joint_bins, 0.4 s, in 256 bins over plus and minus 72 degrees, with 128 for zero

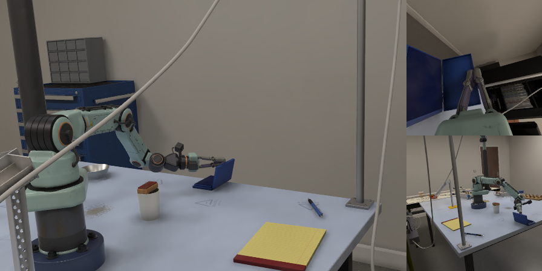R joints -60 88 10 53 70 -25 138, 443 404 830, 99 5 -11, 11 -11 99, 1. Camera 141 -987 1211, 18 96 -20, 98 -19 -6

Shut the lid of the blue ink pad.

127 129 128 126 129 128 127 0
